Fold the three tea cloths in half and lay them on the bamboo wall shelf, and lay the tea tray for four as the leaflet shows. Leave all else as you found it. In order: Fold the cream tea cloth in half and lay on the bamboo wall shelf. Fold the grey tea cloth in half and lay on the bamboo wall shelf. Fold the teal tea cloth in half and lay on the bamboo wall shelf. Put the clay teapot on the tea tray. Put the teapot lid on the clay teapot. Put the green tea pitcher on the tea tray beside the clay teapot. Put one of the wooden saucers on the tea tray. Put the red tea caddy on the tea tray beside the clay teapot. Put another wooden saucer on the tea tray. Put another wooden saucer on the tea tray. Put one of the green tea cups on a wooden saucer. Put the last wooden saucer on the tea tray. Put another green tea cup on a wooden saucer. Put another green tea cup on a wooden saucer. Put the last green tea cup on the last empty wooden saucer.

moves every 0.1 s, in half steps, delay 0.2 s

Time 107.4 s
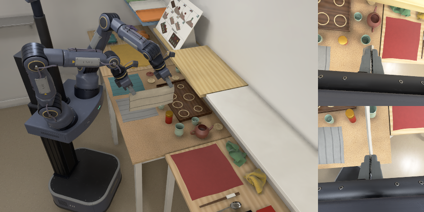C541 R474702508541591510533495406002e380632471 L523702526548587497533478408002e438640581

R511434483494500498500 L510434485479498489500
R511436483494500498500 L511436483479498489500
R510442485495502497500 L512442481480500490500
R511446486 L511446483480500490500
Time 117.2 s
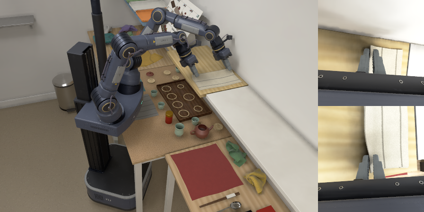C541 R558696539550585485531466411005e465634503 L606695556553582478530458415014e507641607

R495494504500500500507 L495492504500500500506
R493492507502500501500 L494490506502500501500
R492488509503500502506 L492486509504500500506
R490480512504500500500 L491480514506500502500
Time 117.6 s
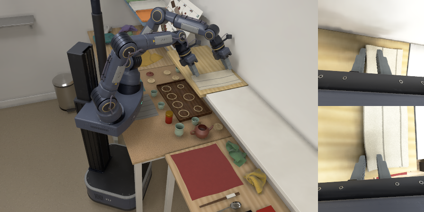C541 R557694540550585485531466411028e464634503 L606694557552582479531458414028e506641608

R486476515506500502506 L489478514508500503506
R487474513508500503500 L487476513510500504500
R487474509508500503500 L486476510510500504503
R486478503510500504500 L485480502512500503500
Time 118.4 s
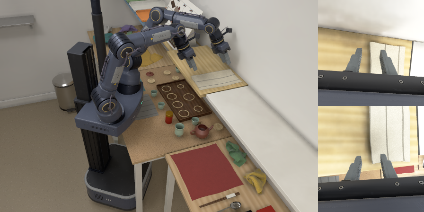C541 R552686542546589496532478408039e461633499 L601686560548587491532473409037e504640605

R461484487516500505500 L463484488522500507503
R463486488517500506500 L462486485522500507500
R463488488517500506505 L463488488520500506500
R467490489514500504500 L467490489517500506500
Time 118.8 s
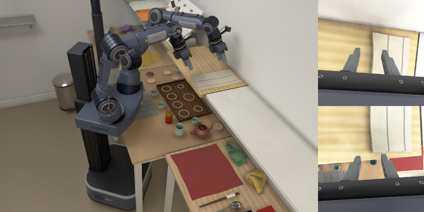C541 R543683540542590508533493406047e454632493 L592683557543590506533491406044e503639599

R470492491512500503500 L470490491516500505500
R483494494 L483494494
L492498497502500501505
hold
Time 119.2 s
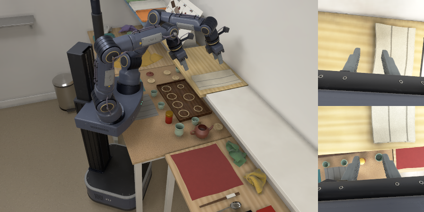C541 R539681538540590514533500406047e448632489 L588681555541590514533500406044e503639595

hold
hold
L497498501500500500497
hold
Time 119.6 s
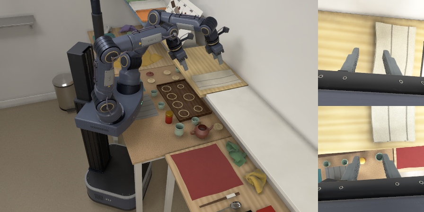C541 R539681538540590514533500406047e449632489 L588681555540590514533500406049e503639595

hold
hold
B495501500
B486502500
R493498503 B476504500
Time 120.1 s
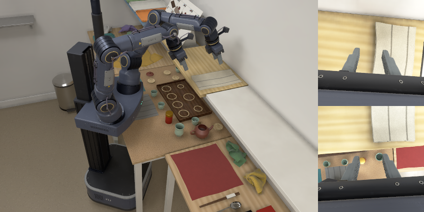C541 R539681538540591514533500406047e448632489 L588681555540591514533500406046e502639595

B467506500
B458508499
B450509499
B442510499
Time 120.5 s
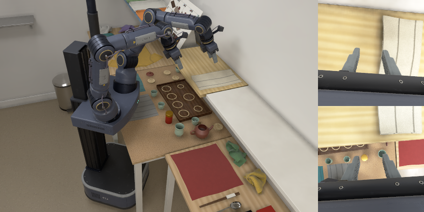C541 R529681543540590514533500406047e436632495 L577681560540590514533500406046e490639601

R493498503500500500500 B438510500
B433511500
B431512499
B430513499
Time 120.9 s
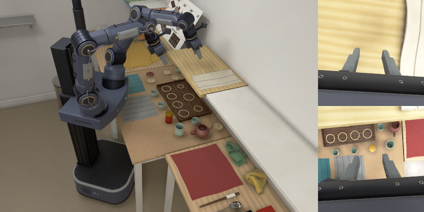C541 R506681554540591514533500406047e412632506 L555681571540590514533500406046e467639612

B431512499
R500498500 B434511499
B436511499
B443510500
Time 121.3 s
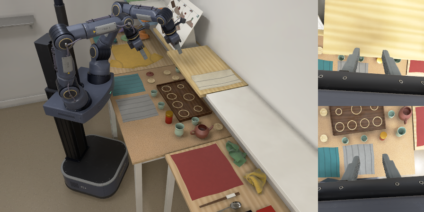C541 R480681567540591514533500405047e386632519 L529681584540591514533500405046e441639625

B448509500
B455508500
L498498499 B464506499
B474505499
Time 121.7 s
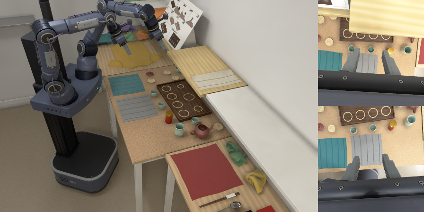C541 R458681577540591514533500405047e366632529 L507681594540590514532500405046e421640635

B484503500
hold
hold
hold
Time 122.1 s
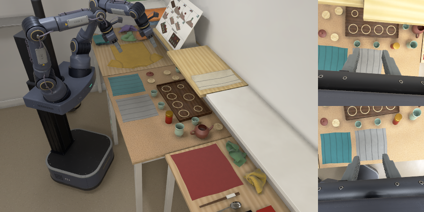C541 R449681581540591514532500405047e359632533 L498681598540590513532500405046e414640638

hold
hold
R496498502 L496498502
R498504499 L497504501
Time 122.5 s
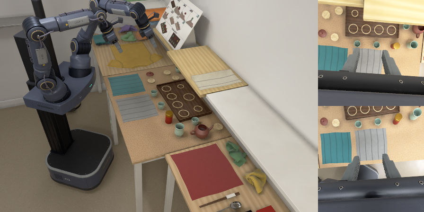C541 R450681581540591514532500405047e359632533 L499681598540591514532500405046e414639638

R498512499e502512501 L498512499e502514497
R497520501e502524501 L497518501e502524497
R497526501e502532501 L497526501e502534497
R497532501e503536499 L497532501e503538499
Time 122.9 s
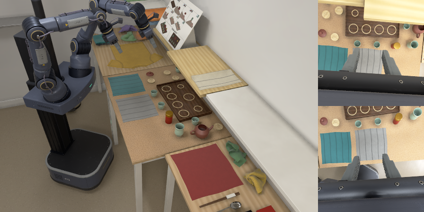C541 R450684581540591514533500405047e359634533 L499684598540591514532500405046e414642638

R497542501e503542499 L497542501e503542499
R497548501e502542501 L499548502e502544501
R497552501e502542501 L499552502e500544500
R499548502e502544501 L497548501e500544500
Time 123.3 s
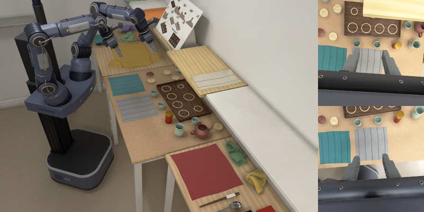C541 R450693581540591514532500405047e359642532 L499693598540591514532500405046e414650638

R499542502e503544499 L496542500e501544498
R497540501e502544501 L497540501e501544498
R497542501e500544500 L497540501e501544498
R497542501e502544501 L498542499e503544499
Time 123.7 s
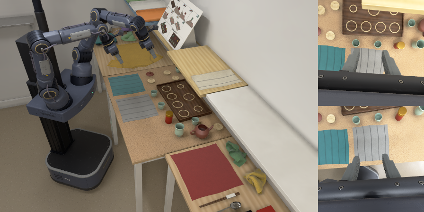C541 R450702581540591514533500405047e359652532 L499702598540590514532500405046e414659638

R497544501e503544499 L498544499e503544499
R497542501e502542501 L497542501e503544499
R497538501e502542501 L497538501e501544498
R497540501e502544501 L497540501e501544498
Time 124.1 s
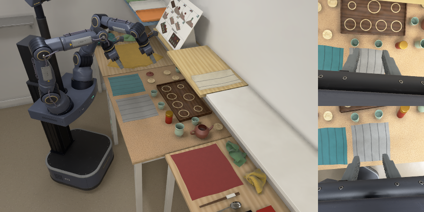C541 R450711581540591514533500405047e359660532 L499711598540590514532500405046e414668638

R498540499e502542501 L499540502e501544498
R498544499e502542501 L497542501e501542498
R497542501e503542499 L497542501e501542498
R497538501e503542499 L497538501e501542498
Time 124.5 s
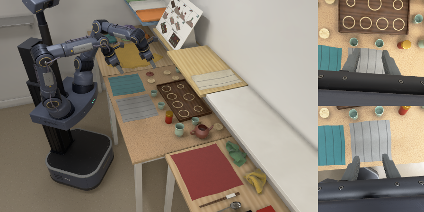C541 R450720581540591514532500405047e359670533 L499720598540590514532500405046e414677638

R497538501e502542501 L497538501e503544499
R499542502e502544501 L497540501e503544499
R499540502e502542501 L499540502e501544498
R497540501e502542501 L499540502e501542498
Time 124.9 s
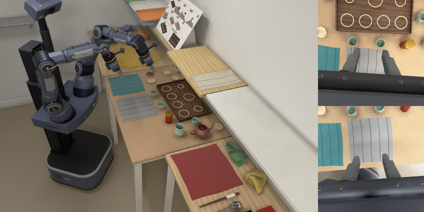C541 R450729581540591514532500405047e359678532 L499729598540591514532500405046e414686638

R497542501e500542500 L497542501e501544498
R497542501e503544499 L497542501e503544499
R497542501e503544499 L498542499e501544498
R498540499e502542501 L498540499e501544498
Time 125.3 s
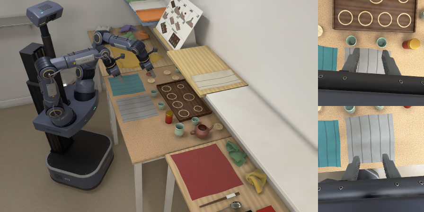C541 R450738581540591514532500405047e359687532 L499738598540591514532500405046e414695638

R498540499e502542501 L497540501e501542498
R497540501e502542501 L497540501e503544499
R499542502e502542501 L497540501e503544499
R499540502e502542501 L499540502e501544498
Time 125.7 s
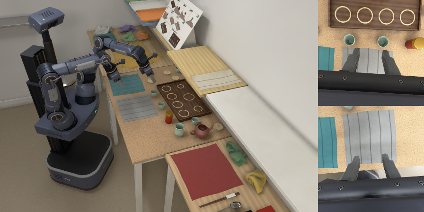C541 R450747581540591514533500405047e359696532 L499747598540590514532500405046e414704638

R497542501e502544501 L499542502e501544498
R497538501e500544500 L498538499e501544498
R497530501e502542501 L497530501e502544497
R499522502e502534501 L497520501e502534497
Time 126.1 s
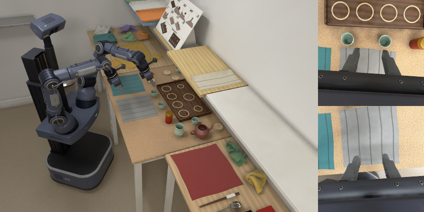C541 R450756581540591514532500405047e359705533 L499755598540590514532500405046e414713638

R497514501e502520501 L497512501e501520498
L498506499
hold
R500500500
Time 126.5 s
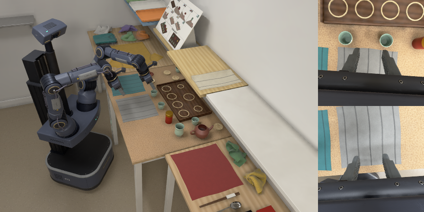C541 R450760581540591514533500405047e359710533 L499759598540590514532500405046e414718638

hold
hold
R496522500 L497520501
R494546501 L494544501
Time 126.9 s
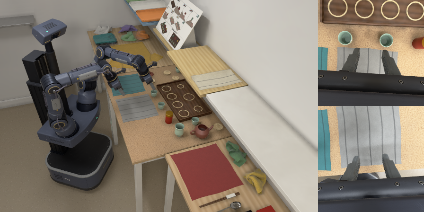C541 R450760581540591514533500405047e359710533 L499760598540590514532500405046e414718638

R496562502 L494562501
R495566504 L494568501
R493576503 L494576501500498500500
R493578503500498500500 L494576501
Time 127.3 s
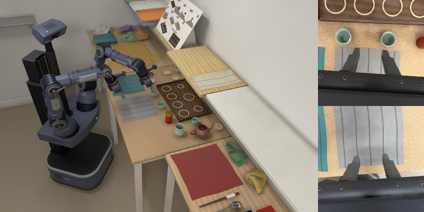C541 R449770581540591514532500405047e359710532 L498769598540590514532500405046e413718639

R493574500 L494574501
R496566500 L494568501
R496554500 L494558501
R496546502 L496546500
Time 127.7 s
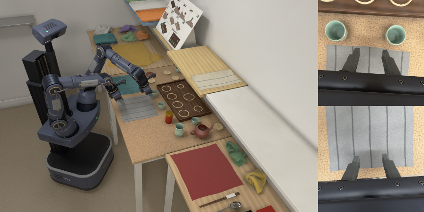C541 R448786581540591514533500406047e362711533 L497785598540590514533500406046e415718639

R496534502 L496532500
R499528502 L496526500
R499520502 L496520502
R500516500 L499518502
